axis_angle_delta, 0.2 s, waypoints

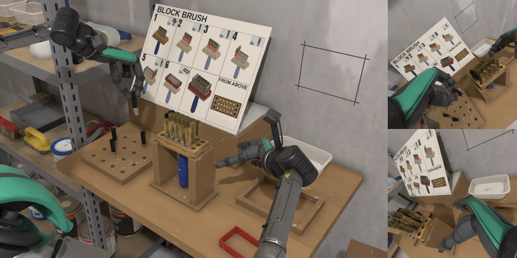R 614 -165 147, -19 86 -47, 98 13 -17, 96, tips 15 -12 123, 21 106 124, 4 106 125, -12 107 122, -28 104 102. L 542 91 264, 7 -11 -99, -98 16 -9, 5, tips 15 -38 124, 24 -60 125, 6 -56 125, -10 -43 56, -22 -42 51. Base. Camera -27 -575 692, 66 54 -53, 63 -78 -1

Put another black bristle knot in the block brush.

right position: 0.1 0.0 0.0; thumb: 0.0 0.0 0.0; index: 0.0 0.0 0.0; middle: 0.0 0.0 0.0; ring: 0.0 0.0 0.0; little: 0.0 0.0 0.0
left position: -0.3 -3.8 -0.4; rotation: -0.48 -0.29 -0.83 3.0; gripper: 0.0; thumb: 0.1 -1.1 -0.3; index: -0.1 0.6 -0.2; middle: 0.0 0.4 -0.2; ring: 0.0 0.0 0.0; little: 0.1 0.0 0.0
base: 0.0 0.0 0.0
